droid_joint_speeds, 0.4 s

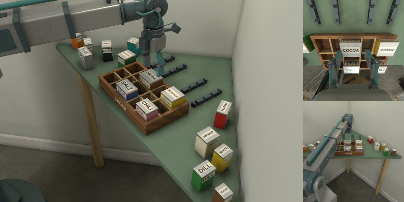R joints -25 94 106 119 0 -93 -21, 670 292 117, 1 0 -100, 72 -69 1, 62. Torso joints 630. Camera 782 -543 711, -11 74 -66, 99 14 0

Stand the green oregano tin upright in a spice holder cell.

[-0.30, 0.01, -0.019, -0.020, 0.02, -0.02, 0.21, 0.35, 0.000]
